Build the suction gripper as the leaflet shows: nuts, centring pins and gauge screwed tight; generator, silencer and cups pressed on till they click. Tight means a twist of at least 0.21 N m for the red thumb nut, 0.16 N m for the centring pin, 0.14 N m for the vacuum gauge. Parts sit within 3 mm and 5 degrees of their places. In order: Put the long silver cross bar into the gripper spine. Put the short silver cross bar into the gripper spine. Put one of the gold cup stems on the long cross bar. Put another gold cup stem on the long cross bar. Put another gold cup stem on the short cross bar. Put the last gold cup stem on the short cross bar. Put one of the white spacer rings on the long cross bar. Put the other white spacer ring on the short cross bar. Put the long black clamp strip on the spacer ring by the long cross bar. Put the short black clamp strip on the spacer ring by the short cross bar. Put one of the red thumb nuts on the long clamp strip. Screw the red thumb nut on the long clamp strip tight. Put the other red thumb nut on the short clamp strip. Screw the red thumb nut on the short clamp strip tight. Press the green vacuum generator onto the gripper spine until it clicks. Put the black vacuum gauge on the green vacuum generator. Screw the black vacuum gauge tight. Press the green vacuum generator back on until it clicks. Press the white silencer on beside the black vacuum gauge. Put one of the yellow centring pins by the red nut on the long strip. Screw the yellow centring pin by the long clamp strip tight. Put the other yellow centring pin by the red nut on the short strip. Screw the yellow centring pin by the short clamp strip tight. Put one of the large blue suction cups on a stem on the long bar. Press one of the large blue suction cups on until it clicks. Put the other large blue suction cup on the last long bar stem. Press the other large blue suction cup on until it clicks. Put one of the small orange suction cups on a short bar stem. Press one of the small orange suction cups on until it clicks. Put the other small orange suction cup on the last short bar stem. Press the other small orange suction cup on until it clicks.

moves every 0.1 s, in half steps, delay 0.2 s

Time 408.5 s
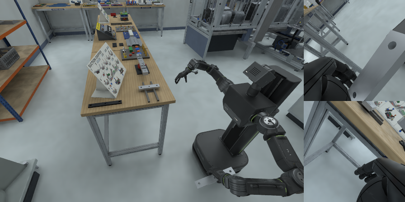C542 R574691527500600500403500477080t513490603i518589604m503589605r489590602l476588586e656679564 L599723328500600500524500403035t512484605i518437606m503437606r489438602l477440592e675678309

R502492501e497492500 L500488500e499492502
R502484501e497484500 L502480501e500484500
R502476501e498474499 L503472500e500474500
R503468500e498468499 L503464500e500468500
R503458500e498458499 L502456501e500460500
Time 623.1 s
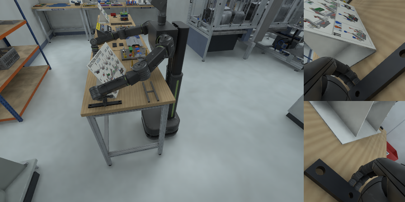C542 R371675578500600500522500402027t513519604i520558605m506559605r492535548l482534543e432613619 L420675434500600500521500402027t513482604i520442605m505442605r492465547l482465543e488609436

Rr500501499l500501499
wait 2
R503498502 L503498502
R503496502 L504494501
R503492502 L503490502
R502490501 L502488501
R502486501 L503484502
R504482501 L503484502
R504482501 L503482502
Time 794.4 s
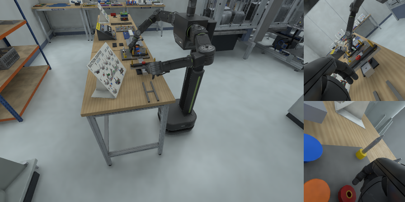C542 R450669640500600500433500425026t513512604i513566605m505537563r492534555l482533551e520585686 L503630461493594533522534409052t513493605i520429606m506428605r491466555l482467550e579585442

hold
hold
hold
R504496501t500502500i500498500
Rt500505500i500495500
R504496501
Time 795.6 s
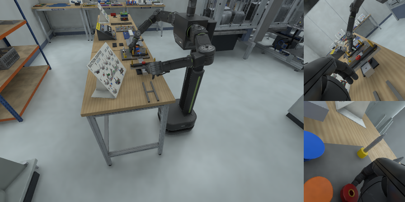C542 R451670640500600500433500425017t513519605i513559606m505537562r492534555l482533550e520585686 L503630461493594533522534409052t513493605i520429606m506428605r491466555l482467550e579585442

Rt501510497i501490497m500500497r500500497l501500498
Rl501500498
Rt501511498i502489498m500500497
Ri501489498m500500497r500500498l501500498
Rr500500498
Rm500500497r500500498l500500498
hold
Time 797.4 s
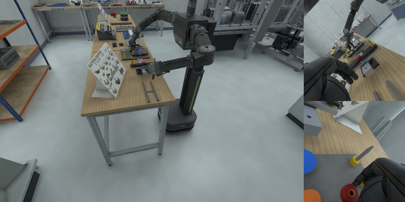C542 R451656639500600500436500423016t513520604i512558605m505538553r492535547l482534543e526582689 L503630461493594533522534409052t513493605i520429606m506428605r491466555l482467550e579585442

R534438428500462497500
R535448426500460497500
R533456430498462499500
R531464436500462500500
R530468443500462500500
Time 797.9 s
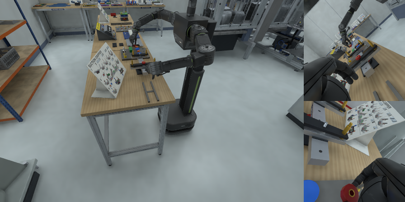C542 R458642625500600501457501410015t512520604i512558605m505538553r491535547l482535543e524580688 L503630461493594533522534409052t513493605i520429606m506428605r491466555l482467550e579585442

R532470444498460499500
R532472447498460499500
R531474446498462499500e468484476
R530478447500462500500
R528482446500464500500
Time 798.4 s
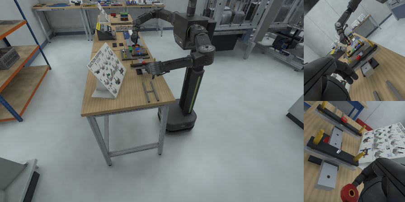C542 R464635612500600500485500401015t512520604i512558605m505538553r491535547l482535543e518578684 L503630461493594533522534409052t513493605i520429606m506428605r491466555l482467550e579585442

R526486442500466500500
R525492434498468499500
R525498424498472499500
R525504416498474499500
R525512416497478498500
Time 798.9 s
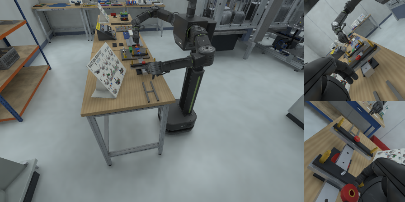C542 R469632599500600500511500401015t512520604i512558605m505538553r491535547l482535543e509575677 L503630461492594533522534409052t513493605i520429606m506428605r491466555l482467550e579586442

R521522436497486498500e458500453
R516532462
R510538487498498499500
R506538499
R502526501
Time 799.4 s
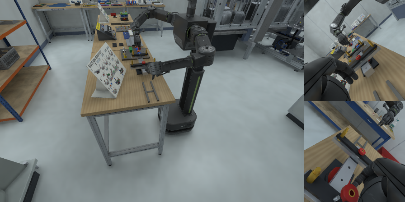C542 R473637584502600500523499403015t512520604i512558605m505538553r491535547l482535543e501575669 L502630461493594533522534409052t513493605i520429606m506428605r491466555l482467550e579585442

hold
hold
hold
hold
hold
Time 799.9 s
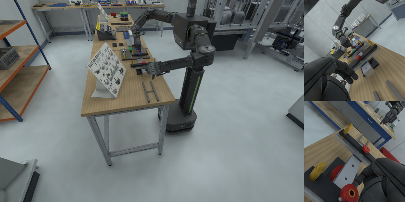C542 R473641584502600499523499403015t512520604i512558605m505538553r491535547l482535543e500577668 L503630461493594533522534409052t513493605i520429606m506428605r491466555l482467550e579585442

hold
R502500504
R501500506
hold
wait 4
R504500501498500499500
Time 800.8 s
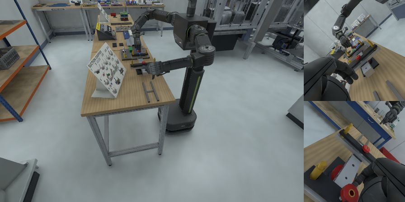C542 R473641585502600499523499403015t512520604i512558605m505538553r491535547l482535543e501577668 L503630461493594533522534409052t513493605i520429606m506428605r491466555l482467550e579585442

hold
R503502500
R502504501
R500506500
R502506501
R502506501
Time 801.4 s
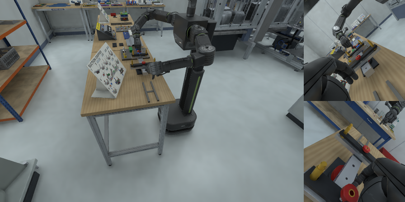C542 R473642584502600498523498403015t512520604i512558605m505538553r491535547l482535543e501578668 L503630461493594533522534409052t513493605i520429606m506428605r491466555l482467550e579585442

R502504501
R502504501
R502504501t499510498r500501500
R502504501
R502504501
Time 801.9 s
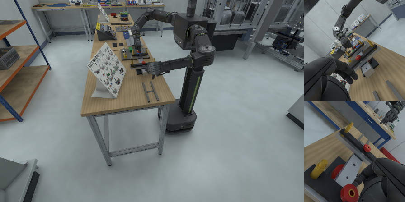C542 R473643584502600498523498403015t512520604i512558605m505538553r491536547l482535543e500578668 L503630461493594533522534409052t513493605i520429606m506428605r491466555l482467550e579585442

R503504502
R503506502
R502506501t502511498i502489497
R502506501
R502500501
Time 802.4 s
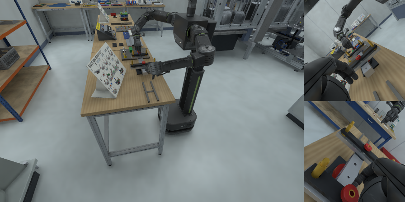C542 R473645584502600498523498403016t511519604i512558605m505538553r491536547l482535543e500579668 L503630461493594533522534409052t513493605i520429606m506428605r491466555l482467550e579585442

hold
R500498503
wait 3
Ri501490498
Rt500503499i500497499m500500501r500500501l500500501
Rt500495500i500504500m500500502
Rt498495500i502504500r500499502l500499502
Rt493497500i508502500m500500502r500499502
Rt487502500i512498500m500500502l501499502
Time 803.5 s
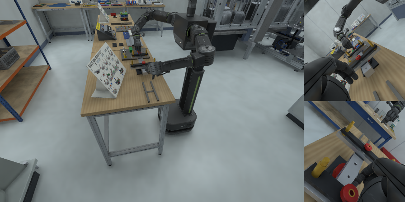C542 R473645584502600499523498403019t512518604i513560605m505538554r491536548l482535544e500579668 L503630461493594533522534409052t513493605i520429606m506428605r491466555l482467550e579585442

Rt485507500i514494500r500500502
Rt490508500i509493500m500500502
Rt498510500i502491499l500500501
Rt506511500i496489498
Rt509511499i494489497
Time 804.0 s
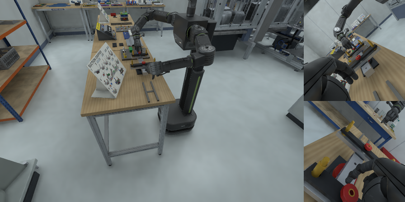C542 R473645584502600498523498403013t496521604i529556605m505538557r491535551l482534546e500579668 L503630461493594533522534409052t513493605i520429606m506428605r491466555l482467550e579585442

Rt509506500i494491498m500500501r500500501
Rt509505500i494492498
Rt510505499i493492497
Rt510505499i492492497
Rt511506498i492492497l500500501
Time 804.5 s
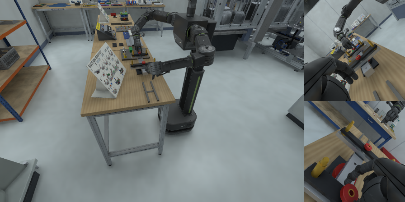C542 R473645584502600498523498403008t500525605i526554606m505538558r492535552l482534547e500579668 L503630461493594533522534409052t513493605i520429606m506428605r491466555l482467550e579585442

Rt512507498i493492497
Rt512508498i494491497
Ri495490497
Rt509510498
Rt504498500i497501500
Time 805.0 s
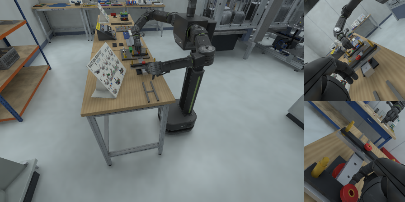C542 R473645584502600498523498403015t508520605i516558605m505538558r491535552l482534548e500579668 L503630461493594533522534409052t513493605i520429606m506428605r491466555l482467550e579585442

Rt503495500i499504500
Rt501495500i499504500
Rt496497500i505502500
Rt488501500i511499500
Rt484505500i515495500
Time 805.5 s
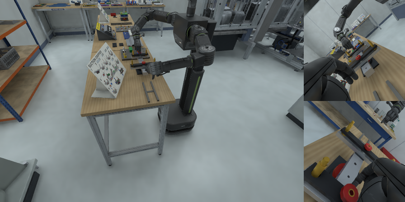C542 R473645584502600498523498403021t513516605i512562605m505538558r491535552l482534548e500579668 L503630461492594533522534409052t513493605i520429606m506428605r491466555l482467550e579585442

Rt486507500i513493500
Rt494509499i506492499
Rt503511499i498490498
Rt508512499i494489497
Rt509507500i493491498
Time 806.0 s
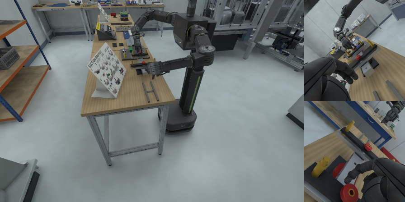C542 R473645584502600498523498403011t496523605i529555605m505538558r491535552l482534548e500579668 L503630461493594533522534409052t513493605i520429606m506428605r491466555l482467550e579585442

hold
Rt509505500i494492498
Rt510505499i494492497
Rt511506498i493492497
Rt511507498i492492497
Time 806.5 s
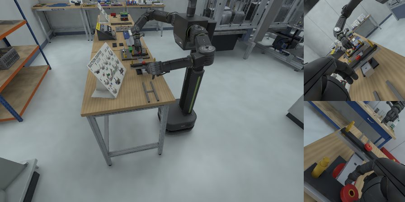C542 R473644584502600498523498403009t500524605i525554606m505538558r491535552l482534548e500579668 L503630461492594533522534409052t513493605i520429606m506428605r491466555l482467550e579585442

Rt511508498i492492497
Rt510509497i494491497
Rt509510497
Rt504500500i497500500
Rt502497500i498503500
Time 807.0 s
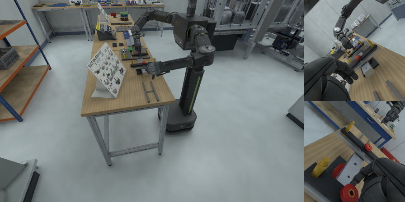C542 R473645584502600498523498403016t510520605i514558605m505538558r491535552l482534548e500579668 L503630461493594533522534409052t513493605i520429606m506428605r491466555l482467550e579585442

Rt501496500i498504500
Rt498497500i502503500
R502500501t491499500i508501500
R502500501t485503500i514496500
Rt484507500i515493500
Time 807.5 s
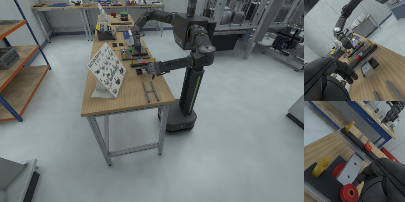C542 R473645584502600498523498403022t512515605i513562605m505538558r491535552l482534548e500579668 L503630461492594533522534409052t513493605i520429606m506428605r491466555l482467550e579585442

Rt491508500i509492500
Rt500510500i501491499
Rt507512500i495489498
Rt508512499i493489497
Rt508506500i494491498
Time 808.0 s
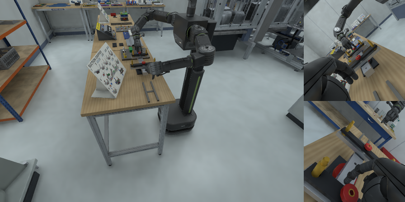C542 R473645584502600498523498403009t497524605i528554605m505538558r491535552l482534548e500579668 L503630461493594533522534409052t513493605i520429606m506428605r491466555l482467550e579585442

Rt509505499i494492497
Rt510505499i494492497
Rt510506499i493492497
Rt511506498i493492497
Rt511507498i492492497
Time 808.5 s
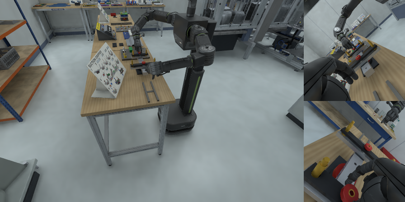C542 R473645584502600498523498403010t501524605i524555606m505538558r491535552l482534548e500579668 L503630461493594533522534409052t513493605i520429606m506428605r491466555l482467550e579585442

Rt511509498i493491497
Rt510510497i495490497
hold
Rt503498500i498502500
Rt501495500i498505500
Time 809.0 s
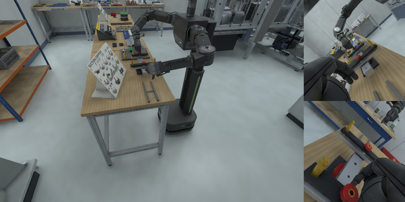C542 R473645584502600498523498403015t512520605i513558605m505538558r491535552l482534548e500579668 L503630461493594533522534409052t513493605i520429606m506428605r491466555l482467550e579585442

Rt500496500i500504500
Rt494498500i506502500
Rt487502500i512498500
Rt483506500i515494500
Rt487508499i511493499
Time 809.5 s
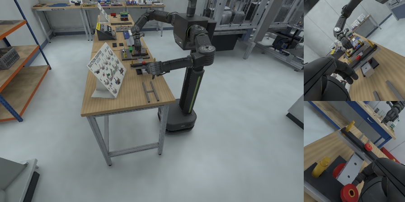C542 R473645584502600498523498403022t510515605i515562605m505538558r491535552l482534548e500579668 L503630461492594533522534409052t513493605i520429606m506428605r491466555l482467550e579585442

Rt496509499i504492499
Rt505511499i497490498
Rt509511500i494488498
Rt509507500i494491498
hold
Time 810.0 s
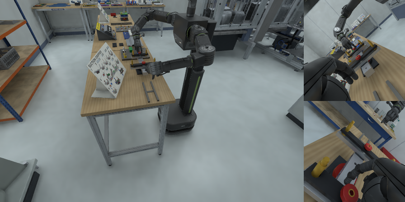C542 R473645584502600498523498403007t498526604i527554605m505538558r491535552l482534548e500579668 L503630461493594533522534409052t513493605i520429606m506428605r491466555l482467550e579585442

Rt509505499i494492497
Rt510505499i493492497
Rt511505499i492492497
Rt512506498i492492497
Rt512508498i493491497
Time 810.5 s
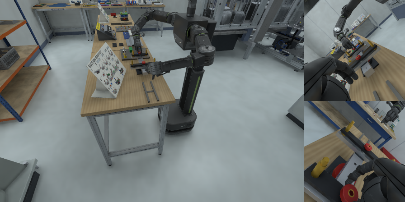C542 R473645584502600498523498403010t501524604i523556606m505538558r491535552l482534548e500579668 L503630461493594533522534409052t513493605i520429606m506428605r491466555l482467550e579585442

Rt511509498i495490497
Rt509510498
Rt504499500i497501500
Rt503496500i498504500
Rt502495500i499504500
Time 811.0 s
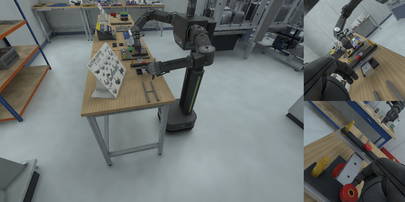C542 R473645584502600498523498403015t511520605i513558605m505538558r491535552l482534548e500579668 L503630461493594533522534409052t513493605i520429606m506428605r491466555l482467550e579585442

Rt497497500i503503500
R502500501t490500500i510500500
Rt485504500i515496500
Rt485507500i514493500
Rt492509499i507492499
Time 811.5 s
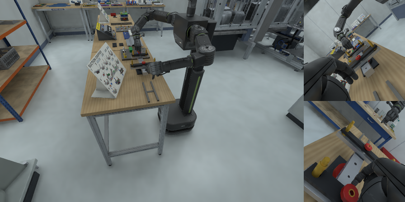C542 R473645584502600498523498403021t507516605i518562606m505538558r491535552l482534548e500579668 L503630461493594533522534409052t513493605i520429606m506428605r491466555l482467550e579585442

Rt501511500i499490499
Rt507512500i494489498
Rt510508500i494491498
hold
Rt509505499i494492497
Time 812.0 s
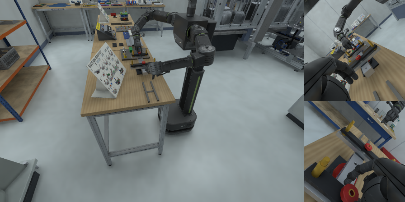C542 R473645584502600498523498403007t498526605i527553605m505538558r491535552l482534548e500579668 L503630461492594533522534409052t513493605i520429606m506428605r491466555l482467550e579585442

Rt510505499i494492497
Rt511506499i493493497
Rt511507498i493492497
Rt511508498i493492497
Rt511509497i494491497
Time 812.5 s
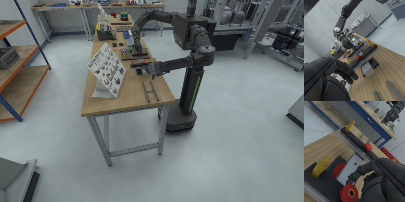C542 R473645584502600498523498403012t503522605i522556605m505538558r491535552l482534548e500579668 L503630461493594533522534409052t513493605i520429606m506428605r491466555l482467550e579585442

Rt510510497i496490497
Rt505500500i496500500
Rt503498500i497502500
Rt502496500i498505500
Rt500497500i501504500
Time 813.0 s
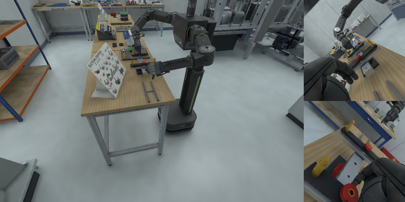C542 R473645584502600498523498403017t512518605i513559605m505538558r491535552l482534548e500579668 L502630461493594533522534409052t513493605i520429606m506428605r491466555l482467550e579585442

Rt493499500i507501500
Rt486503500i513497500
Rt484506500i515493500
Rt489508500i511492500
Rt498509500i503491499
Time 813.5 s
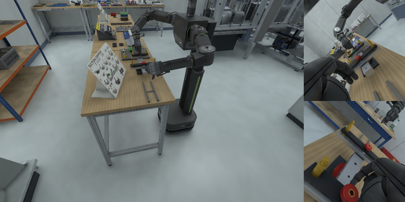C542 R473645584502600498523498403020t503517605i521561606m505538558r491535552l482534548e500579668 L503630461493594533522534409052t513493605i520429606m506428605r491466555l482467550e579585442

Rt506512499i496490498
Rt508512499i493489497
Rt509506500i494491498
Rt509505500i494492498
Rt509505499i493492497
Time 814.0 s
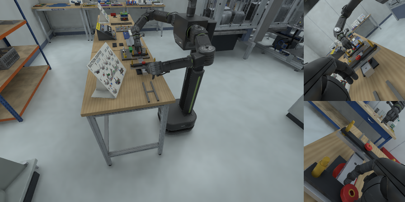C542 R473645584502600498523498403006t498526604i527553605m505538558r491535552l482534548e500579668 L503630461493594533522534409052t513493605i520429606m506428605r491466555l482467550e579585442

Rt510506499i493492497
Rt510506498i492492497
Rt511507498i493492497
Rt511509498i493491497
Rt510510497i495490497
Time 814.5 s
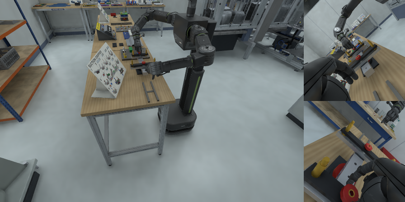C542 R473645584502600498523498403013t504521605i520557606m505538558r491535552l482534548e500579668 L503630461493594533522534409052t513493605i520429606m506428605r491466555l482467550e579585442

hold
Rt503499500i497501500
Rt502496500i499504500
Rt500496500i499505500
Rt495497499i504503499
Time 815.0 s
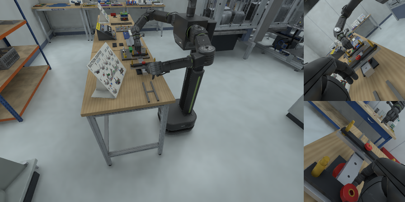C542 R473645584502600498523498403017t513518605i512559606m505538558r491535552l482534548e500579668 L503630461493594533522534409052t513493605i520429606m506428605r491466555l482467550e579585442

Rt488501500i511499500
Rt484505500i515495500
Rt486507500i513493500
Rt495509499i506492499
Rt503511500i498490499
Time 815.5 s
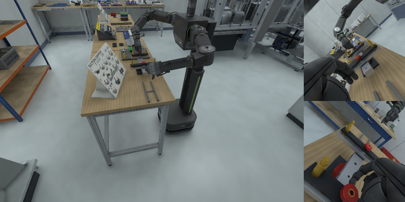C542 R473645584502600498523498403018t500517605i525560605m505538558r491535552l482534548e500579668 L503630461493594533522534409052t513493605i520429606m506428605r491466555l482467550e579585442

Rt508512500i494488498
Rt509507500i494491498
hold
Rt509505499i494492497
Rt510505499i493493497
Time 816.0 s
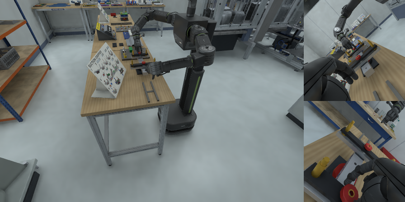C542 R473645584502600498523498403007t499526605i526553606m505538558r491535552l482534548e500579668 L503630461492594533522534409052t513493605i520429606m506428605r491466555l482467550e579585442

Rt511506499i492493497
Rt511506498i492492497
Rt511508498i493491497
Rt511509497i494490497
Rt510510497
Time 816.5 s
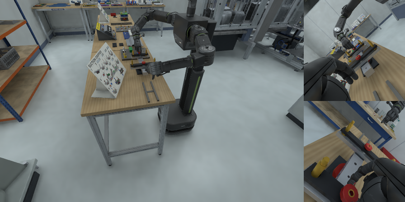C542 R473645584502600498523498403013t505521605i518557605m505538558r491535552l482534548e500579668 L503630461493594533522534409052t513493605i520429606m506428605r491466555l482467550e579585442

Rt505499500i497500500
Rt503497500i499503500
Rt501495500i499505500
Rt498497500i502503500
Rt491499500i508501500
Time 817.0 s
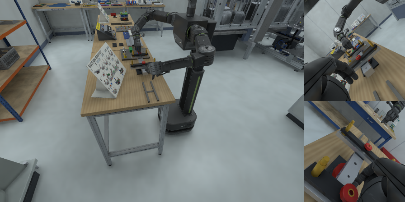C542 R473645584502600498523498403019t513517605i512560605m505538558r491535552l482534548e500579668 L503630461493594533522534409052t513493605i520429606m506428605r491466555l482467550e579585442

R502500501t485504500i514496500
Rt484507500i515493500
Rt491508500i509492500
Rt500510500i501491499
Rt507512500i495489498
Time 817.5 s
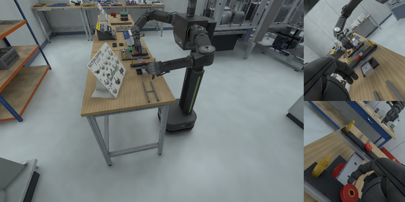C542 R473645584502600498523498403016t497519605i527558606m505538558r491535552l482534548e500579668 L503630461493594533522534409052t513493605i520429606m506428605r491466555l482467550e579585442

Rt509512499i494489497
Rt509506500i495492498
Rt509505499i494492497
Rt509505499i493493497
Rt510506499i492493497
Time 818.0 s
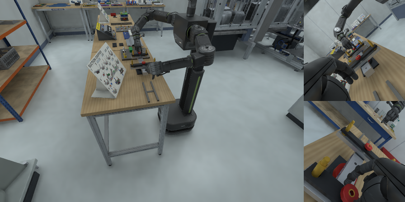C542 R473645584502600498523498403007t499526605i527553605m505538558r491535552l482534548e500579668 L503630461493594533522534409052t513493605i520429606m506428605r491466555l482467550e579585442

Rt511507498i492493497
Rt512508498i493492497
Rt511509497i494491497
Rt510510497i496490497
hold
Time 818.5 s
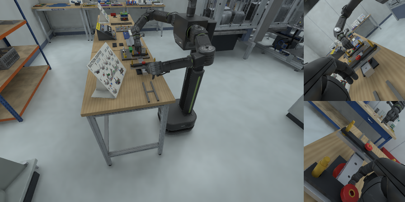C542 R473645584502600498523498403015t507520605i517558605m505538558r491535552l482534548e500579668 L503630461493594533522534409052t513493605i520429606m506428605r491466555l482467550e579585442

Rt503499500i498502500
Rt502496500i498505500
Rt500496500i500505500
Rt494498500i505502500
Rt487502500i512498500
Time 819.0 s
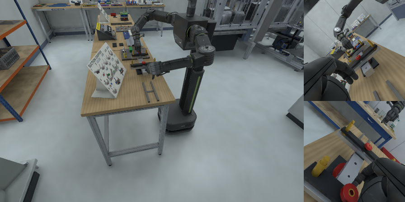C542 R473645584502600498523498403020t513517605i512561605m505538558r491535552l482534548e500579668 L503630461493594533522534409052t513493605i520429606m506428605r491466555l482467550e579585442

Rt484506500i515494500
Rt488508500i512492500
Rt496509499i504492499
Rt504511499i497490498
Rt508512499i493489497
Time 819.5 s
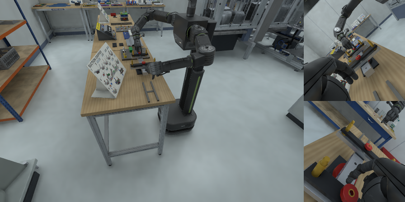C542 R473645584502600498523498403014t496521605i528556605m505538558r491535552l482534548e500579668 L503630461493594533522534409052t513493605i520429606m506428605r491466555l482467550e579585442

Rt509506500i494491498
Rt509505500
Rt509505500i494492498
Rt510506499i493492497
Rt510506498i492492497
